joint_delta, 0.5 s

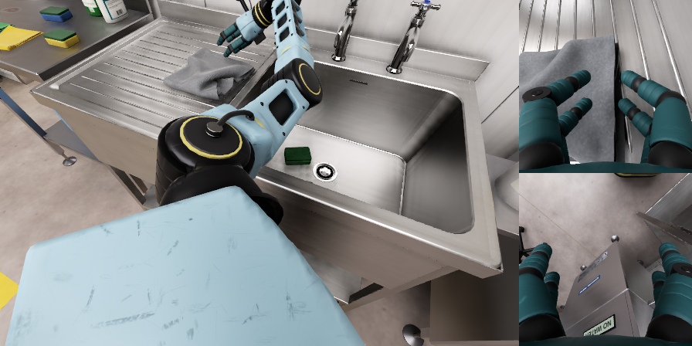R joints 145 54 -126 110 -59 91 136, 418 -242 1033, 0 0 -100, 0 100 0, 112, tips 19 -66 131, 19 66 131, -19 66 131, -19 -66 131. L joints 69 36 62 49 88 84 -43, 243 804 959, -58 48 -66, 75 63 -19, 32, tips 18 24 131, 19 -24 131, -19 -24 131, -19 24 131. Torso joints 611. Camera 78 70 1302, 20 56 -80, 94 -34 0

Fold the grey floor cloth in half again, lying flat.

Rt500500500i500500500m500500500r500500500 L482496516503503495502501t500500500i500500500m500500500r500500500
